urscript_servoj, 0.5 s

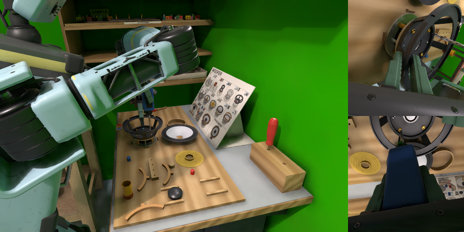R joints 127 4 -93 98 -90 90 -71, 439 49 228, 28 -7 -96, 27 96 1, 42. L joints 88 51 -77 96 -60 72 14, 449 161 99, -27 -66 -70, -26 -65 71, 14. Torso joints 455. Base. Camera 72 -657 505, 52 75 -42, 81 -58 -3
servoj([2.2084, 0.0695, -1.6295, 1.7136, -1.5775, 1.5786, -1.2365]) # right
rq_move(158) # right
servoj([1.5396, 0.8883, -1.3485, 1.6809, -1.0547, 1.2578, 0.2390]) # left
rq_move(222) # left
set_torso([0.455])
set_base([0.000, 0.000, 0.0000])

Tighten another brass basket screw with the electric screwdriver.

servoj([2.2328, -0.1729, -1.6024, 1.5178, -1.5308, 1.6333, -1.1116]) # right
rq_move(181) # right
servoj([1.5417, 0.8863, -1.3520, 1.6839, -1.0642, 1.2549, 0.2471]) # left
rq_move(255) # left
set_base([0.000, 0.000, 0.0002])
